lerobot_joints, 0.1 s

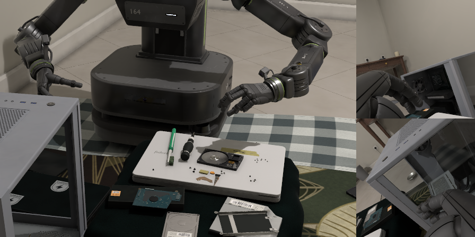R joints 18 41 -28 109 -116 36 -104, 531 -106 336, 11 96 -26, 94 -18 -27, 81, tips 13 -10 103, 18 89 104, 3 89 105, -11 90 102, -24 88 86. L joints -11 62 0 102 -39 37 120, 469 299 327, 30 -68 -67, -73 29 -62, 37, tips 13 -15 105, 20 -64 105, 5 -64 105, -8 -34 56, -18 -33 50. Torso joints 105. Camera 1714 485 891, -88 -22 -43, -25 97 2
{"right_j1.pos": 18.4, "right_j2.pos": 41.5, "right_j3.pos": -27.8, "right_j4.pos": 108.8, "right_j5.pos": -116.2, "right_j6.pos": 36.4, "right_j7.pos": -104.4, "right_grip.pos": 100, "right_thumb_x.pos": 12.5, "right_thumb_y.pos": -10.3, "right_thumb_z.pos": 103.3, "right_index_x.pos": 17.8, "right_index_y.pos": 89.0, "right_index_z.pos": 104.3, "right_middle_x.pos": 3.3, "right_middle_y.pos": 89.5, "right_middle_z.pos": 105.3, "right_ring_x.pos": -10.6, "right_ring_y.pos": 89.9, "right_ring_z.pos": 102.2, "right_little_x.pos": -23.6, "right_little_y.pos": 87.9, "right_little_z.pos": 85.8, "left_j1.pos": -11.2, "left_j2.pos": 61.7, "left_j3.pos": 0.2, "left_j4.pos": 101.5, "left_j5.pos": -39.3, "left_j6.pos": 36.6, "left_j7.pos": 119.7, "left_grip.pos": 46, "left_thumb_x.pos": 12.8, "left_thumb_y.pos": -14.6, "left_thumb_z.pos": 104.6, "left_index_x.pos": 19.6, "left_index_y.pos": -63.7, "left_index_z.pos": 105.3, "left_middle_x.pos": 5.4, "left_middle_y.pos": -64.3, "left_middle_z.pos": 105.3, "left_ring_x.pos": -8.4, "left_ring_y.pos": -34.0, "left_ring_z.pos": 55.7, "left_little_x.pos": -18.1, "left_little_y.pos": -32.6, "left_little_z.pos": 50.2, "t1.pos": 104.9}

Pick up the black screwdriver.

{"right_j1.pos": 18.4, "right_j2.pos": 41.5, "right_j3.pos": -27.8, "right_j4.pos": 108.8, "right_j5.pos": -116.1, "right_j6.pos": 36.4, "right_j7.pos": -104.5, "right_grip.pos": 100, "right_thumb_x.pos": 12.5, "right_thumb_y.pos": -10.3, "right_thumb_z.pos": 103.3, "right_index_x.pos": 17.8, "right_index_y.pos": 89.0, "right_index_z.pos": 104.3, "right_middle_x.pos": 3.3, "right_middle_y.pos": 89.5, "right_middle_z.pos": 105.3, "right_ring_x.pos": -10.6, "right_ring_y.pos": 89.9, "right_ring_z.pos": 102.2, "right_little_x.pos": -23.6, "right_little_y.pos": 87.8, "right_little_z.pos": 85.8, "left_j1.pos": 4.6, "left_j2.pos": 64.4, "left_j3.pos": -12.8, "left_j4.pos": 97.7, "left_j5.pos": -45.8, "left_j6.pos": 43.1, "left_j7.pos": 121.1, "left_grip.pos": 46, "left_thumb_x.pos": 12.8, "left_thumb_y.pos": -14.5, "left_thumb_z.pos": 104.6, "left_index_x.pos": 19.6, "left_index_y.pos": -63.9, "left_index_z.pos": 105.4, "left_middle_x.pos": 5.4, "left_middle_y.pos": -64.5, "left_middle_z.pos": 105.3, "left_ring_x.pos": -7.7, "left_ring_y.pos": -34.1, "left_ring_z.pos": 55.9, "left_little_x.pos": -18.0, "left_little_y.pos": -32.6, "left_little_z.pos": 50.3, "t1.pos": 104.9}
